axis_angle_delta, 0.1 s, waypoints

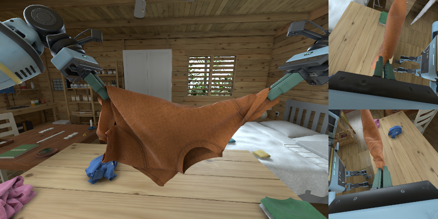R 544 -227 1317, 9 71 -70, 99 -12 0, 3. L 543 198 1313, 6 -62 -78, -100 -9 0, 5. Base. Head 5 12. Camera 214 8 1345, 97 9 -21, 9 -100 0

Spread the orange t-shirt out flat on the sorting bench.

right position: 0.0 0.0 -0.1; rotation: -0.82 0.25 0.52 0.3; gripper: 0.1
left position: -0.1 0.1 0.3; rotation: 0.97 -0.10 0.22 0.2; gripper: 0.6
base: 0.0 0.0 0.0
head: 0.5 0.5
